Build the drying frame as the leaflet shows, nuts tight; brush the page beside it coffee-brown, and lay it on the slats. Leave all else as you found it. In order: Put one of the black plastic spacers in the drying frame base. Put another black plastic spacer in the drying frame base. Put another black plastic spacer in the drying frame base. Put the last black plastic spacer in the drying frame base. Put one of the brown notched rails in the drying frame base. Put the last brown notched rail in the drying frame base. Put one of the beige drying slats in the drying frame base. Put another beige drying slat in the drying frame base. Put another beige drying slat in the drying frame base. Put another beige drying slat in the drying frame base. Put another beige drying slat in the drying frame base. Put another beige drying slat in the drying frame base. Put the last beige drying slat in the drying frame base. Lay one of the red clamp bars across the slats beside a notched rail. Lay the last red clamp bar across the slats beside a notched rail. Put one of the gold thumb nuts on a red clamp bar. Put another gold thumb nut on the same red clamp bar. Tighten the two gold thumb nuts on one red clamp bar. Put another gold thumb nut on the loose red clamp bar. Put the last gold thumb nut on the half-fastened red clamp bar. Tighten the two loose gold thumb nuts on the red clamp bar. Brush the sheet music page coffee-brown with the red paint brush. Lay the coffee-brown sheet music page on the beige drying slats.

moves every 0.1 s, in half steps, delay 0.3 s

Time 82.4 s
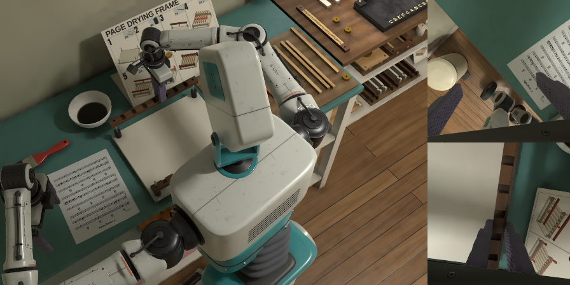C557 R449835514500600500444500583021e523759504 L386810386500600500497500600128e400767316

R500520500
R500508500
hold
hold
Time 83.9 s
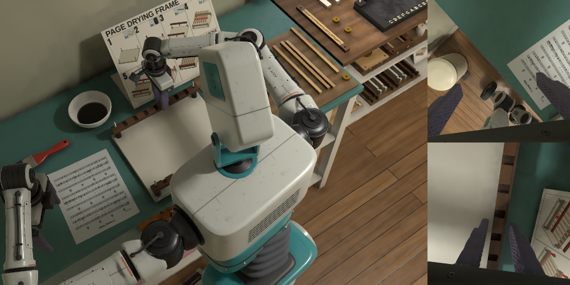C557 R449844514500600499444501583036e522763504 L386810386500600500497500600128e400767316

R513450502500480500491
R523456501500472500500
R529468500500468500500
R538478501500466500500
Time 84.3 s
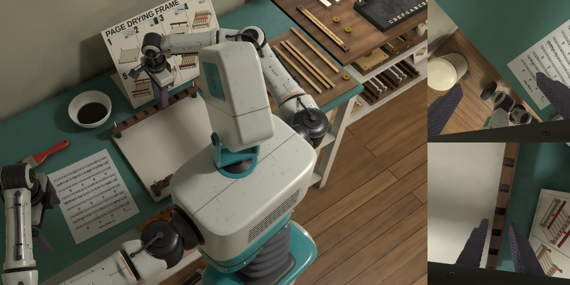C557 R449838514499600500441500581036e524760504 L386810386500600500497500600128e400767316

R547486502499464497500
R553494503499464497500
R556498503500466500500
R558500502500466500500
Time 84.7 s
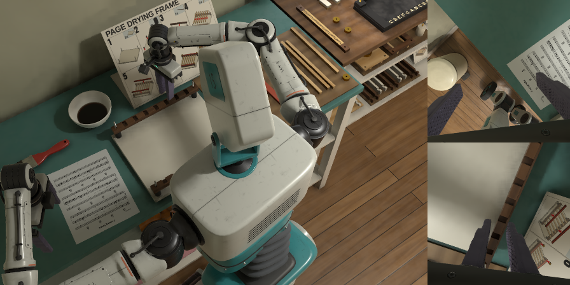C557 R455831515499600500424499565027e531757507 L386810386500600500497500600128e400767316

R561500502498464499500
R561500502498464499500
R560500503501466498500
R560500503501466498500
